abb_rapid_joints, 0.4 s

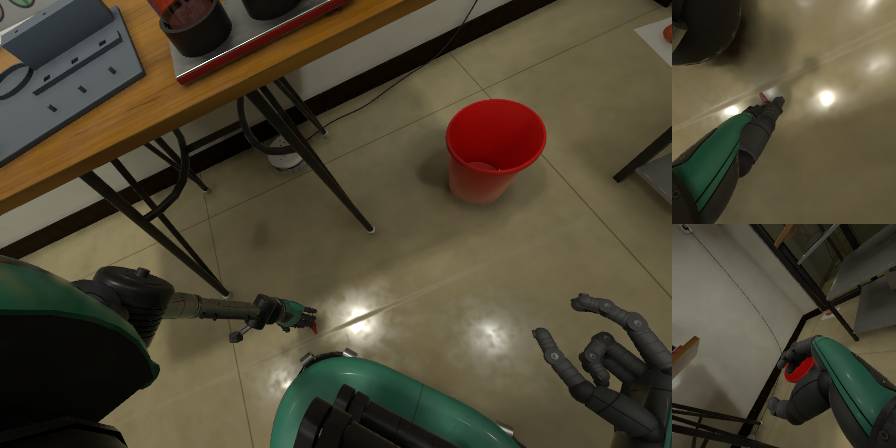R joints 7 70 -59 137 87 58 21, 375 -102 575, 53 84 -13, 84 -54 0, 42, tips 14 19 124, 24 75 125, 6 75 125, -10 40 66, -21 39 60. L joints 39 41 -91 49 -7 -11 -22, 264 432 95, 41 58 -71, 29 65 70, 28, tips 55 -104 74, 26 -141 101, 5 -153 102, -18 -145 97, -40 -123 86. Torso joints 6. Base. Head 27 39. Camera 285 39 961, 27 35 -89, 39 -89 -23
T_ROB_R: MoveAbsJ [7.2,70.2,-59.4,136.8,87.3,57.8,21.0], vmax, fine, tool0;
T_ROB_R: g_MoveTo 41.6;
T_ROB_R: Set_thumb [14.5,18.8,124.2];
T_ROB_R: Set_index [23.5,75.4,125.2];
T_ROB_R: Set_middle [6.2,75.4,125.1];
T_ROB_R: Set_ring [-9.7,40.3,66.0];
T_ROB_R: Set_little [-21.3,39.0,59.5];
T_ROB_L: MoveAbsJ [38.7,41.5,-90.9,48.7,-7.2,-11.4,-21.8], vmax, fine, tool0;
T_ROB_L: g_MoveTo 27.9;
T_ROB_L: Set_thumb [55.1,-104.0,74.2];
T_ROB_L: Set_index [26.3,-140.7,100.5];
T_ROB_L: Set_middle [4.6,-153.1,101.8];
T_ROB_L: Set_ring [-17.8,-144.7,97.0];
T_ROB_L: Set_little [-39.5,-122.8,85.5];
Set_torso [5.5];
Set_base [0.0,0.0,0.0];
Set_head [26.9,38.9];

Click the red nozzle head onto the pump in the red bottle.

T_ROB_R: MoveAbsJ [7.2,70.1,-59.3,136.8,87.4,57.7,20.8], vmax, fine, tool0;
T_ROB_R: Set_thumb [14.6,18.6,124.2];
T_ROB_R: Set_index [23.5,75.8,125.2];
T_ROB_R: Set_middle [6.2,74.9,125.0];
T_ROB_R: Set_ring [-9.7,40.3,66.1];
T_ROB_R: Set_little [-20.7,38.6,59.6];
T_ROB_L: MoveAbsJ [38.0,36.9,-89.5,41.1,-8.5,-8.3,-21.5], vmax, fine, tool0;
T_ROB_L: Set_thumb [55.3,-104.0,74.1];
T_ROB_L: Set_index [26.3,-142.6,97.0];
T_ROB_L: Set_middle [4.7,-152.4,102.0];
T_ROB_L: Set_ring [-18.0,-145.3,96.4];
